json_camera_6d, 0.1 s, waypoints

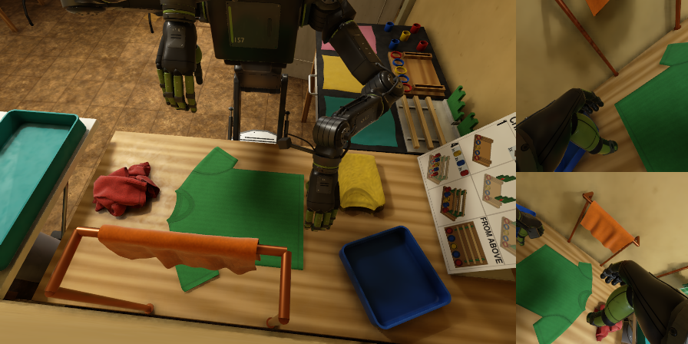R -142 -180 580, 0 51 86, -9 86 -51, 71, tips 15 4 125, 21 92 126, 4 89 125, -12 92 122, -28 93 108. L 138 101 688, 0 51 86, 10 -85 51, 72, tips 15 -3 125, 21 -92 126, 4 -89 125, -12 -90 122, -28 -94 108. Base. Camera 812, 0 -52 -86
{"right": {"position": [-0.142, -0.180, 0.580], "rotation": [0.996, 0.082, -0.045, -0.094, 0.855, -0.510], "gripper": 0.071, "thumb": [0.015, 0.004, 0.125], "index": [0.021, 0.092, 0.126], "middle": [0.004, 0.089, 0.125], "ring": [-0.012, 0.092, 0.122], "little": [-0.028, 0.093, 0.108]}, "left": {"position": [0.138, 0.101, 0.688], "rotation": [-0.995, -0.081, 0.050, 0.096, -0.854, 0.512], "gripper": 0.072, "thumb": [0.015, -0.003, 0.125], "index": [0.021, -0.092, 0.126], "middle": [0.004, -0.089, 0.125], "ring": [-0.012, -0.090, 0.122], "little": [-0.028, -0.094, 0.108]}, "base": [0.000, 0.000, 0.000]}

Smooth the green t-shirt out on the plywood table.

{"right": {"position": [-0.152, -0.156, 0.584], "rotation": [0.995, 0.083, -0.047, -0.095, 0.853, -0.514], "gripper": 0.065, "thumb": [0.015, 0.008, 0.125], "index": [0.021, 0.084, 0.126], "middle": [0.004, 0.087, 0.125], "ring": [-0.012, 0.088, 0.122], "little": [-0.027, 0.088, 0.109]}, "left": {"position": [0.137, 0.106, 0.691], "rotation": [-0.995, -0.081, 0.051, 0.096, -0.853, 0.513], "gripper": 0.066, "thumb": [0.015, -0.008, 0.125], "index": [0.021, -0.084, 0.126], "middle": [0.004, -0.087, 0.125], "ring": [-0.012, -0.089, 0.122], "little": [-0.027, -0.088, 0.109]}, "base": [0.000, 0.001, 0.000]}
